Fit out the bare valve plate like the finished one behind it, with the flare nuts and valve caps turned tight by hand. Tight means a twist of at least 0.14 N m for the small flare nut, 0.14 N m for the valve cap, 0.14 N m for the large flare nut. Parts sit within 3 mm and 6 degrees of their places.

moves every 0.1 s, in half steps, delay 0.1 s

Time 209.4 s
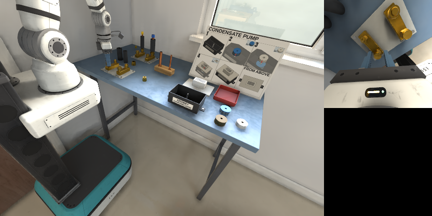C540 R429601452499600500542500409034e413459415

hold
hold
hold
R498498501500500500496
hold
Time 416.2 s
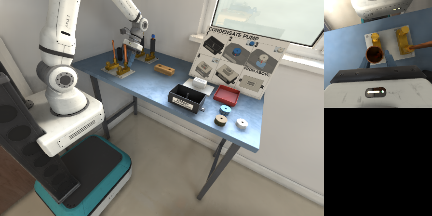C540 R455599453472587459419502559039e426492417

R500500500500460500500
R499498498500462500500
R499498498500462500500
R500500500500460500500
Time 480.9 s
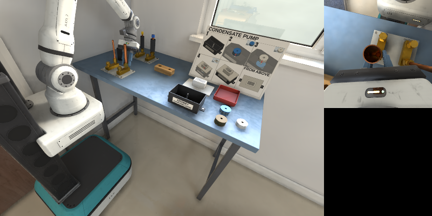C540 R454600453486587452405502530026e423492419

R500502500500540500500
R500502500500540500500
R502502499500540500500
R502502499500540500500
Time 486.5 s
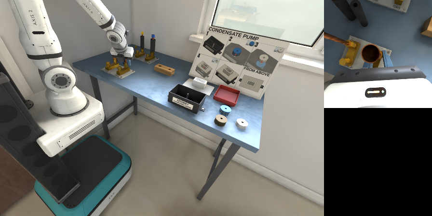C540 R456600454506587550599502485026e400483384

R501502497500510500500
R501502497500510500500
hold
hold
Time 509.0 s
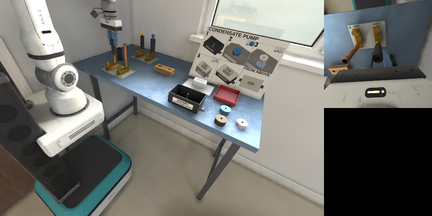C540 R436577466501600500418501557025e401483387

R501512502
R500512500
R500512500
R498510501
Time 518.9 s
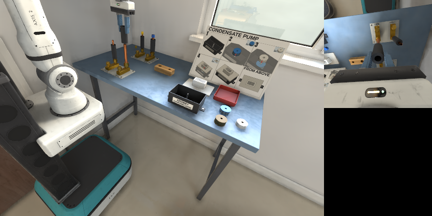C540 R455556454501600500418501557032e398483381

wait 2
R500500500
R501502502
hold
R501504502
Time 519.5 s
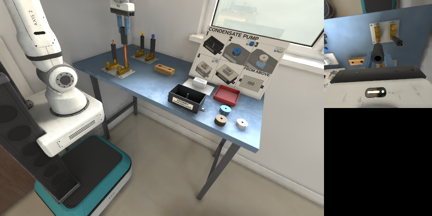C540 R455557454501600500418501557032e398483381

R499504503
R499506503
hold
R502504499
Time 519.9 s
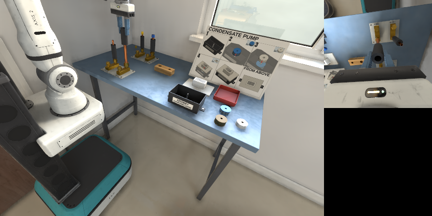C540 R455558454501600500418501557032e398483382

hold
R501504502
R499504503
R498504501
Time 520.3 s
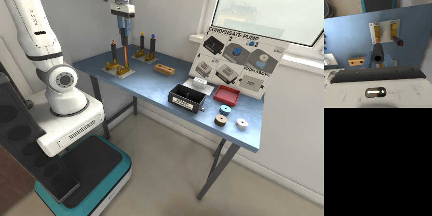C540 R455559454501600500418501557032e399483382

R500504500
R499504498
R499504498
R499504498
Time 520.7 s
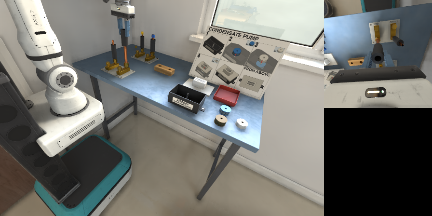C540 R455560454501600500418501557032e399483382

hold
R500502500
hold
hold
R500502500
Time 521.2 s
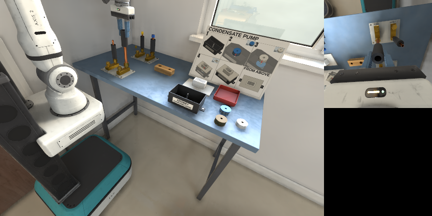C540 R455560454501600500418501557032e399483382

R500508500
R502512499
R500512500
R500512500
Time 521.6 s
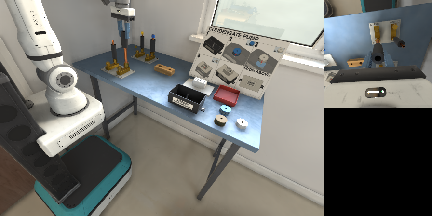C540 R455562454501600500418501557032e399483382

R498512501
R500510500
R499510498
R499510498
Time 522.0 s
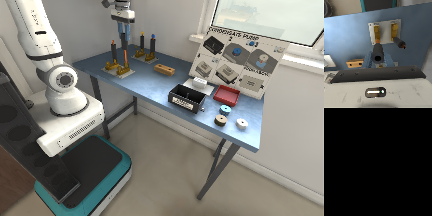C540 R455565454501600500418501557032e399483383

R502512499
R502512499
R502512499
R500510500
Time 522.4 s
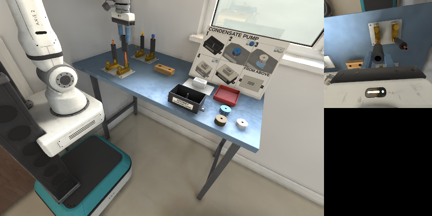C540 R455567454501600500418501557032e399483383

R500512500
R500512500
R500510500
R500510500
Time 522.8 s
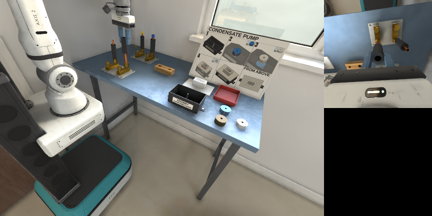C540 R455570454501600500418501557032e400483384

R500512500
R500512500
R497512499
R498514501
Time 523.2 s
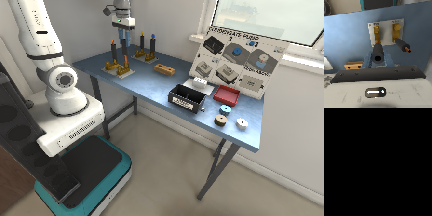C540 R455572454501600500418501557032e400483384

R501512502
R501512502
R500512500
R499512498
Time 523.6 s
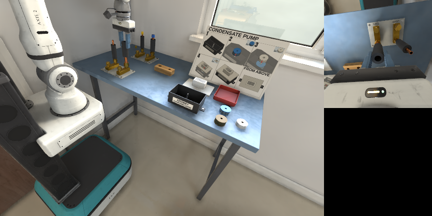C540 R455575454501600500418501557032e401483385

R500512500
R499512498
R500512500
R502510499
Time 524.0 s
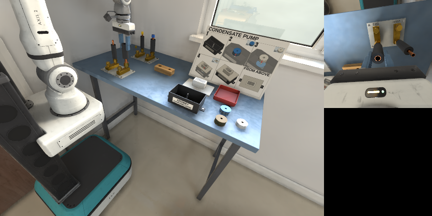C540 R455577454501600500418501557032e402483386

R502510499
R500510500
R498512501
R498512501
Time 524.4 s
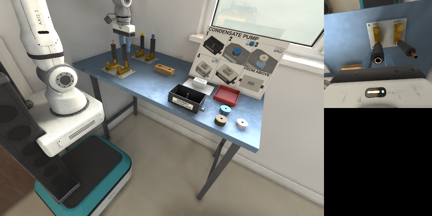C540 R455579454501600500418501557032e402483387

R500512500
R500510500
R500508500
R500506500
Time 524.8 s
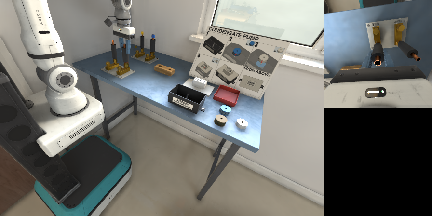C540 R455582454501600500418501557032e403483387

R500506500
hold
R500504500
R502502499
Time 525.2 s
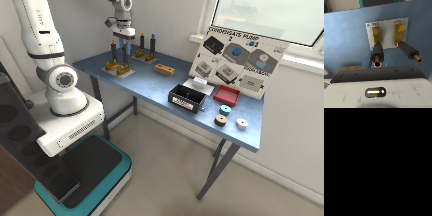C540 R455583454501600500418501557032e403483388

R502504499
hold
R499504498
R500500500
hold
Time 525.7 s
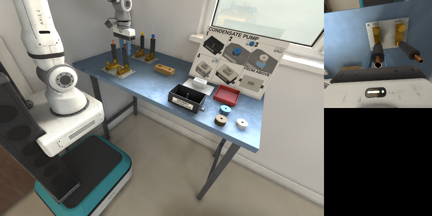C540 R455583454501600500418501557032e403483388

R500500500
hold
hold
hold
R500500500500500500520
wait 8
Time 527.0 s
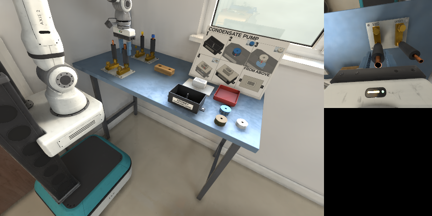C540 R455583454501600500418501557050e403483388

hold
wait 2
R512496521
R527494540
R551494547
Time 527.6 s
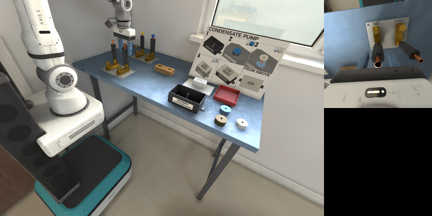C540 R456583457501600500418501557052e406484391

R569496533
R579498497
R580502462
R580504442
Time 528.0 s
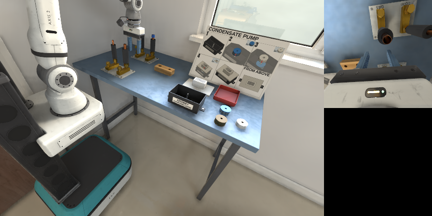C540 R470582460500600500418501557052e413485397

R580506442500500500503
R579510444
R577510445499500498497
R579510444
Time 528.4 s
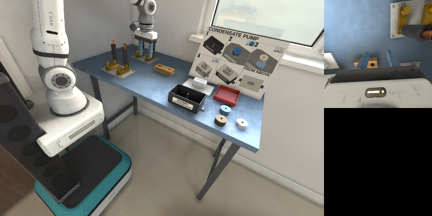C540 R487584448500600500418500557055e420486398

R578510443
R581512441
R580512439500500500497
R581510441
